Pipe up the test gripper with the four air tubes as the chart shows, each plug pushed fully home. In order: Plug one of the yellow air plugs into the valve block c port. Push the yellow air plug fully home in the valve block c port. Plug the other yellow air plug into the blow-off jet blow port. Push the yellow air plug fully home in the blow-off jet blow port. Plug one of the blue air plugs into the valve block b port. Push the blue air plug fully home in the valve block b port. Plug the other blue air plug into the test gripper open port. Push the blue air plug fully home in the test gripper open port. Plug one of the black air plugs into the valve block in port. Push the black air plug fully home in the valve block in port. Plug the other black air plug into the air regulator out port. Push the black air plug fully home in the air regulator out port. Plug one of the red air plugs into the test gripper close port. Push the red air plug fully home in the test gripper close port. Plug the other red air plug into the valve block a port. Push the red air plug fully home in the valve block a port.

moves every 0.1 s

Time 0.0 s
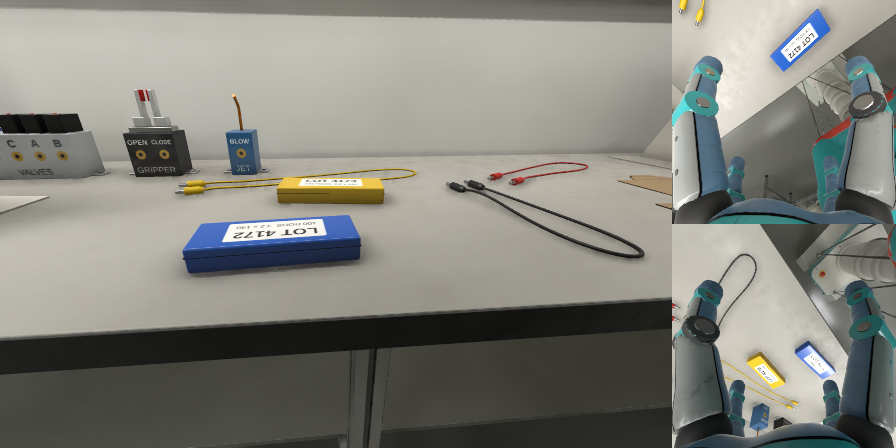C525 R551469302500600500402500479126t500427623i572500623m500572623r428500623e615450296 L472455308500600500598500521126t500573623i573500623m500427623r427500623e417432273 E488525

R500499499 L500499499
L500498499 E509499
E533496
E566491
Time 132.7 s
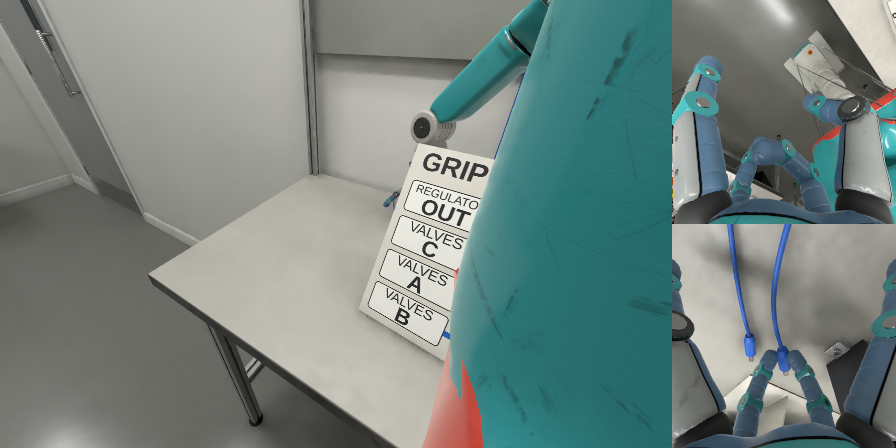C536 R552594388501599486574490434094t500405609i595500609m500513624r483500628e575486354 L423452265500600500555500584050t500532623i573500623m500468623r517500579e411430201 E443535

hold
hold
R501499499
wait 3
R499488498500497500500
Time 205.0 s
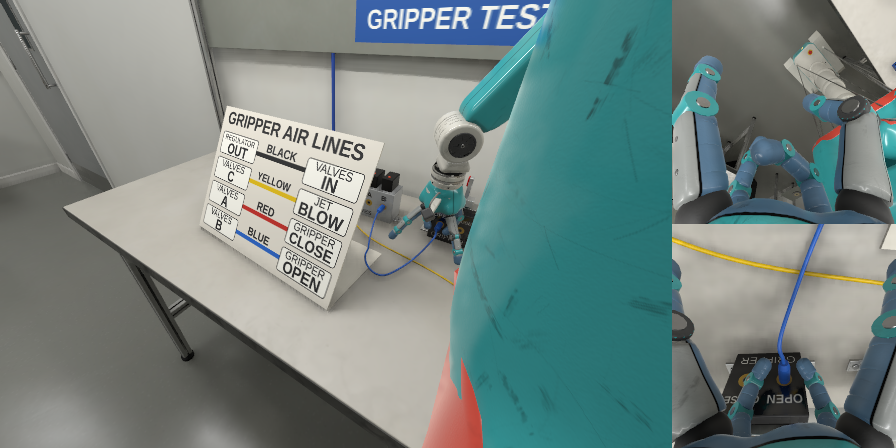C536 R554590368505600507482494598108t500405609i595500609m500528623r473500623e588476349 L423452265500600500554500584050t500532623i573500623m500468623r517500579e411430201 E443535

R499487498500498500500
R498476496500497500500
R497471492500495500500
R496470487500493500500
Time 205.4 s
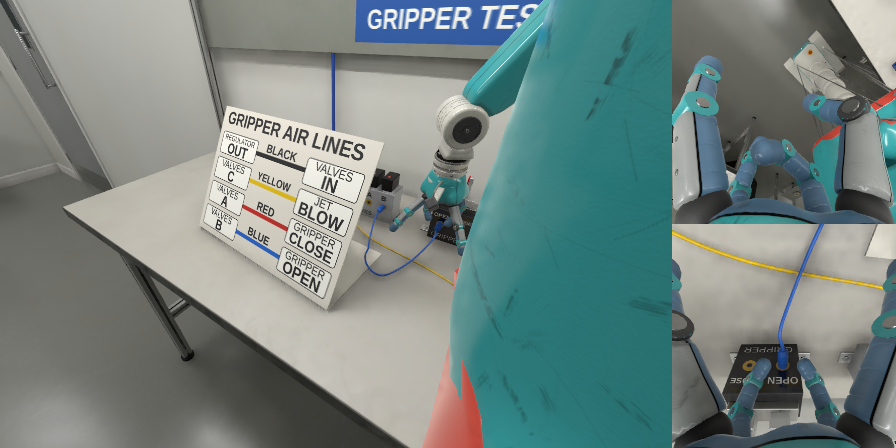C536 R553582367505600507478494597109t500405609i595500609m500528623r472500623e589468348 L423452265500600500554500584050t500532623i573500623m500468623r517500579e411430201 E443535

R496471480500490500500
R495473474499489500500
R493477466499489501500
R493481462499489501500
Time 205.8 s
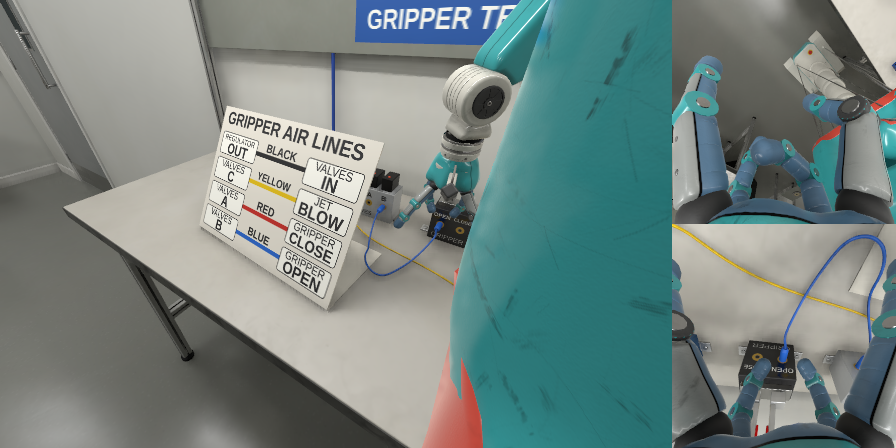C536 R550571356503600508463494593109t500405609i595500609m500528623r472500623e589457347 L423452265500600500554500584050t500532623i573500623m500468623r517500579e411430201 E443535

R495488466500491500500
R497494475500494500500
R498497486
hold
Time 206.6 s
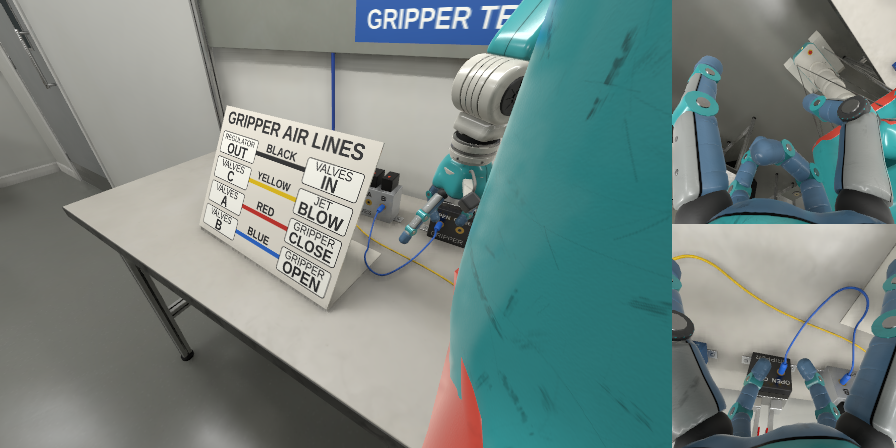C536 R549568344502600507454494589109t500405609i595500609m500528623r472500623e589455346 L423452265500600500555500584050t500532623i573500623m500468623r517500579e411430201 E443535

B485500500
B478500500
B471500500
B464500500
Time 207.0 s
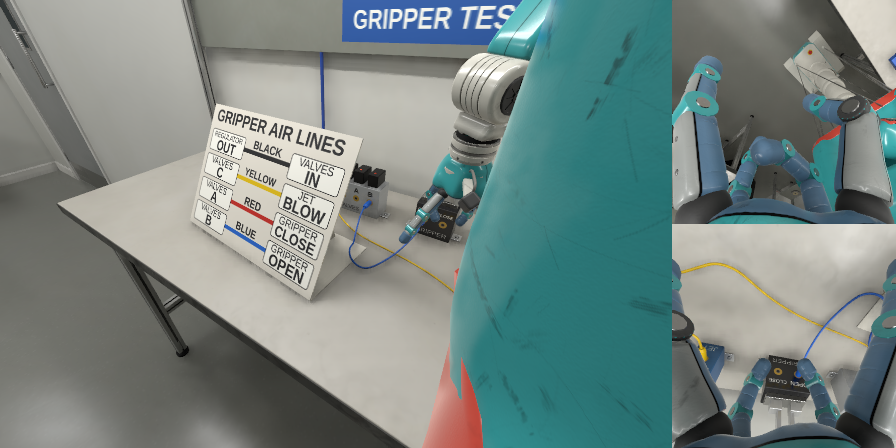C536 R549568344502600507454494589109t500405609i595500609m500528623r472500623e587454347 L423452265500600500554500584050t500532623i573500623m500468623r517500579e410430202 E443535

B457500500
B451500500
B445500500
B440500500
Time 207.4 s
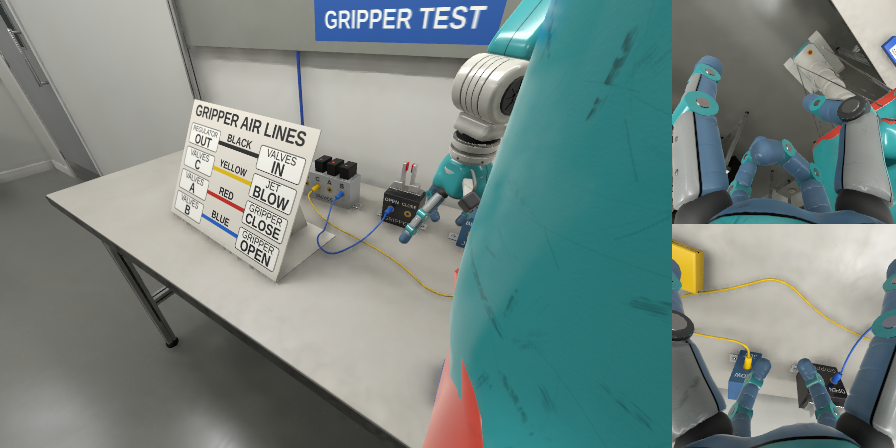C536 R549568344502600507454494589109t500405609i595500609m500528623r472500623e586454348 L423452265500600500554500584050t500532623i573500623m500468623r517500579e409430203 E443535

B437500500
B433500500
B431500500
B429500500
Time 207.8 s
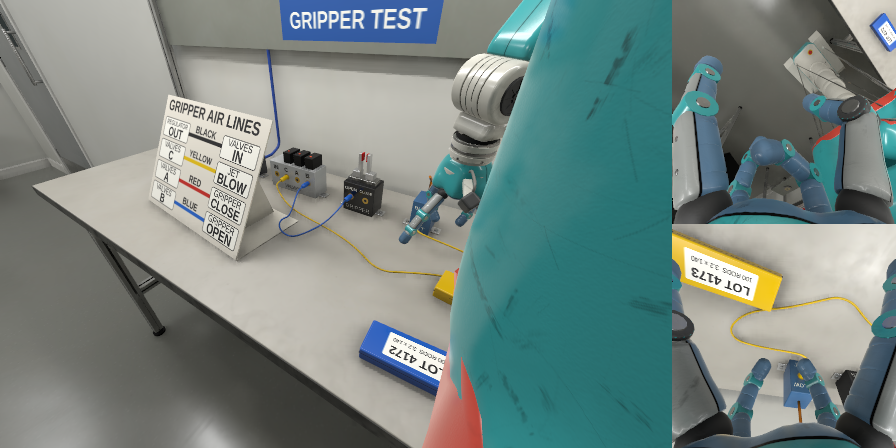C536 R549568345502600507454494589109t500405609i595500609m500528623r472500623e586455348 L423452265500600500554500584050t500532623i573500623m500468623r517500579e408430203 E443535

B429500500
B428500499
B429500499
B431500499
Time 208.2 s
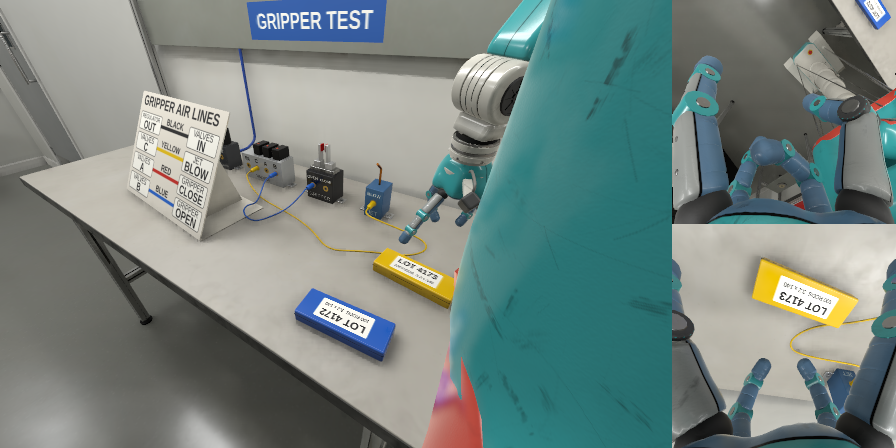C536 R549568345502600508454494589109t500405609i595500609m500528623r472500623e585455348 L423452265500600500554500584050t500532623i573500623m500468623r517500579e408430203 E443535

B436500499
B438500499
B443500499
B447500499
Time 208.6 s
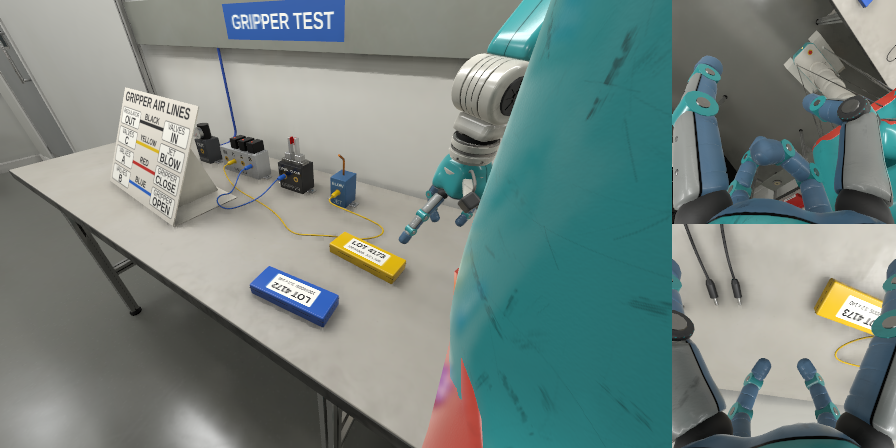C536 R549568345502600508454494589109t500405609i595500609m500528623r472500623e586455348 L423452265500600500554500584050t500532623i573500623m500468623r517500579e408430203 E443535

B454500499
B460500499
B466500499
B473500499
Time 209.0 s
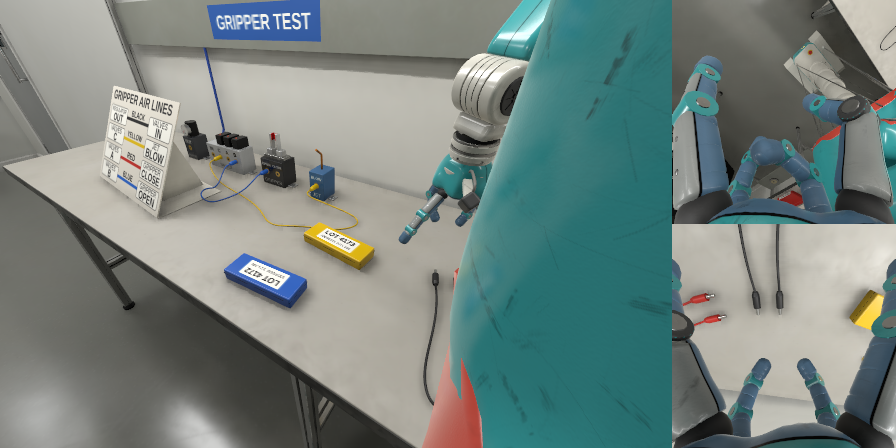C536 R548568345502600508454494589109t500405609i595500609m500528623r472500623e587455347 L423452265500600500554500584050t500532623i573500623m500468623r517500579e409430202 E443535

B482500499
B490500499
hold
hold
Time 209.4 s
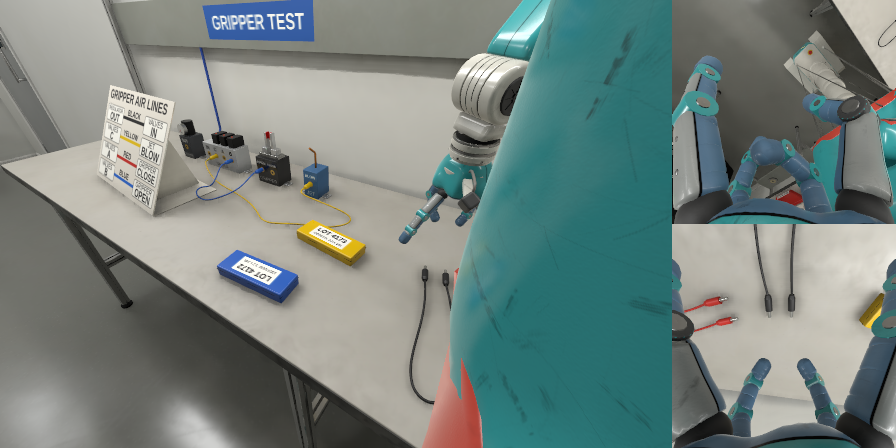C536 R549568345502600508454494589109t500405609i595500609m500528623r472500623e589455346 L423452265500600500554500584050t500532623i573500623m500468623r517500579e411430201 E443535

hold
hold
hold
hold
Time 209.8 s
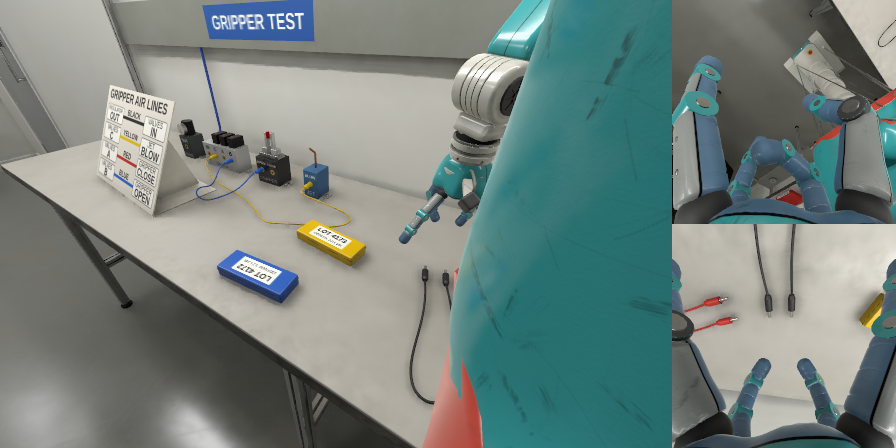C536 R549568345502600508454494589109t500405609i595500609m500528623r472500623e588455346 L423452265500600500554500584050t500532623i573500623m500468623r517500579e411430201 E443535

hold
hold
hold
hold
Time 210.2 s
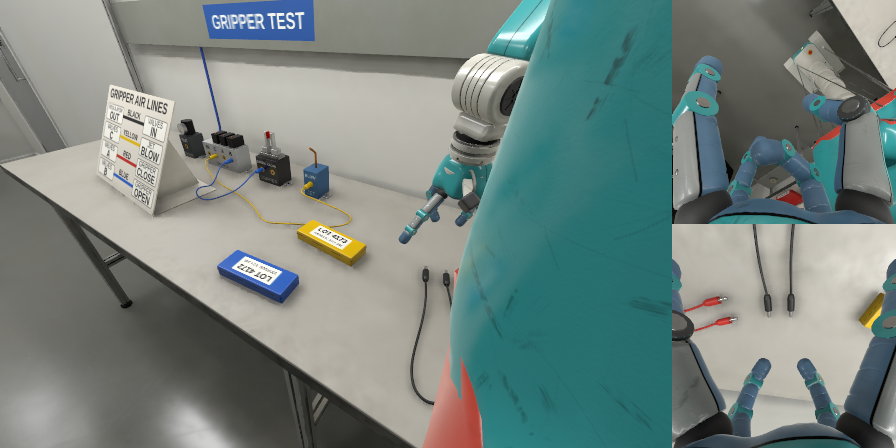C536 R549568345502600507454494589109t500405609i595500609m500528623r472500623e589455346 L423452265500600500554500584050t500532623i573500623m500468623r517500579e411430201 E443535

R499510499
R498522498501499500500
R498527498
R498528497501500499500
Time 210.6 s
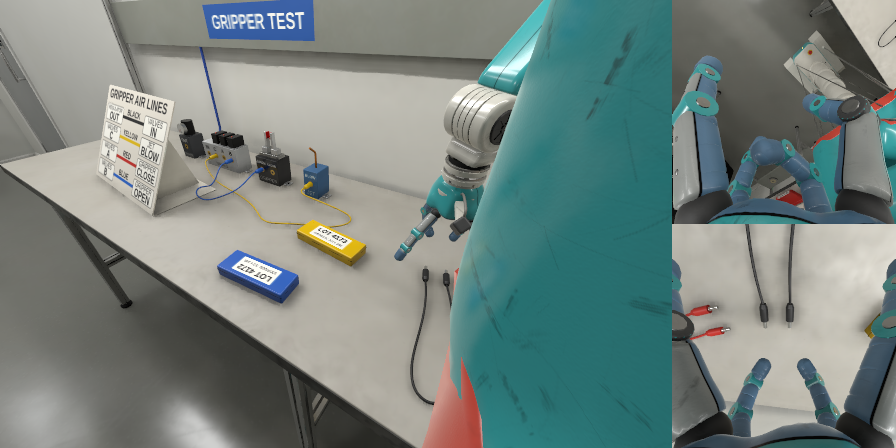C536 R548577344502600508453494588109t500405609i595500609m500528623r472500623e590464347 L423452265500600500555500584050t500532623i573500623m500468623r517500579e411430201 E443535

R497528496501500499500
R497528497
R497528498501499500500
R497526498
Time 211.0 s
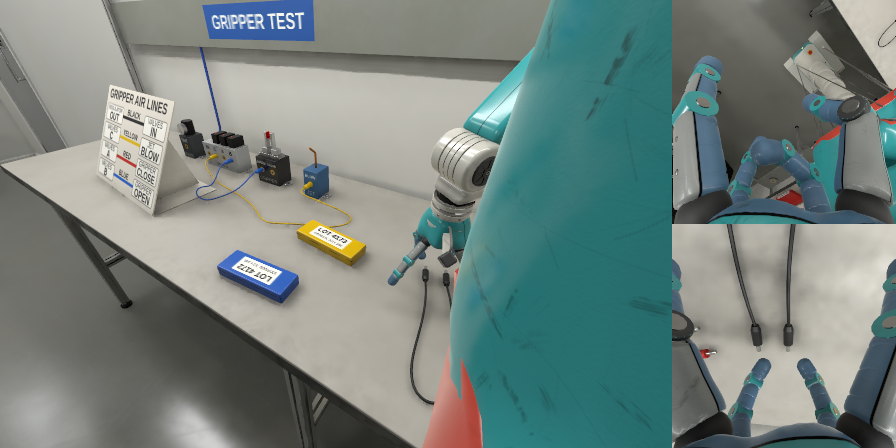C536 R546590343503600509453493588109t500405609i595500609m500528623r472500623e590480347 L423452265500600500554500584050t500532623i573500623m500468623r517500579e411430201 E443535

R498515498
R499504499501500500500
hold
R500498499
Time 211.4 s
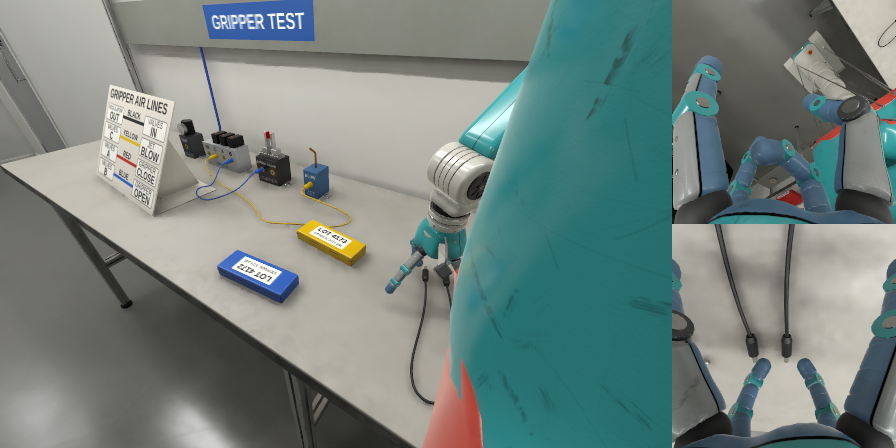C536 R545593343503599510453492588109t500405609i595500609m500528623r472500623e590485347 L423452265500600500554500584050t500532623i573500623m500468623r517500579e411430201 E443535

hold
R500502500
R500506500
R499508500
